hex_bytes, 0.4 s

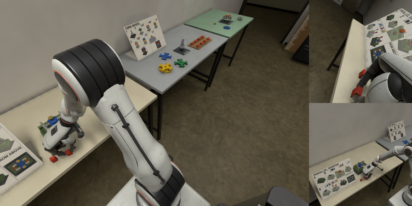R -444 724 320, -1 100 0, -87 -1 -50, 4, tips 21 48 176, 22 85 178, 9 61 96, -13 57 85, -30 57 77. Base. Camera 756, 0 74 67, 100 0 0

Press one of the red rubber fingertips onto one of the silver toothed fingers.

7EA80576680380281DFFF8008008008008008008028017D17F38077DE7FA80D7DA800800800
